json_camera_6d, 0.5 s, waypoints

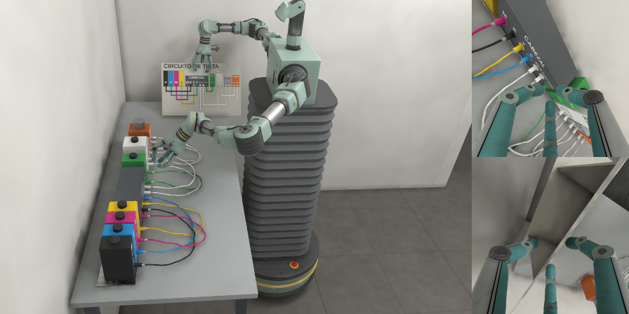R -201 -515 2429, -16 87 47, 4 48 -88, 52, tips 0 -31 148, 31 18 147, -30 18 147. L -318 16 1720, -67 65 36, -73 -52 -44, 24, tips 0 20 147, 17 -10 146, -17 -10 147. Base. Camera 1181, 4 -83 -56
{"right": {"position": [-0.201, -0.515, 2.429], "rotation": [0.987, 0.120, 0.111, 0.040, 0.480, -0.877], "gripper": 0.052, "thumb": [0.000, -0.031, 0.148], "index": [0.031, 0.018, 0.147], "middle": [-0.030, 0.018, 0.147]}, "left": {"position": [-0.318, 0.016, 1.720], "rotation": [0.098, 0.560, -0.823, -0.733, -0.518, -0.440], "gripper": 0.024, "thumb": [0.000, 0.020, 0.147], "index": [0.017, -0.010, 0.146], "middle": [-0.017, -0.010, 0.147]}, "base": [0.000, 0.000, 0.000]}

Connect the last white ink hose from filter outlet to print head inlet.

{"right": {"position": [-0.200, -0.515, 2.429], "rotation": [0.987, 0.120, 0.111, 0.040, 0.480, -0.876], "gripper": 0.006, "thumb": [0.000, 0.011, 0.133], "index": [0.014, 0.005, 0.145], "middle": [-0.015, 0.006, 0.145]}, "left": {"position": [-0.318, 0.016, 1.720], "rotation": [0.098, 0.562, -0.822, -0.733, -0.518, -0.441], "gripper": 0.024, "thumb": [0.000, 0.020, 0.146], "index": [0.017, -0.010, 0.146], "middle": [-0.017, -0.010, 0.147]}, "base": [0.000, 0.000, 0.000]}
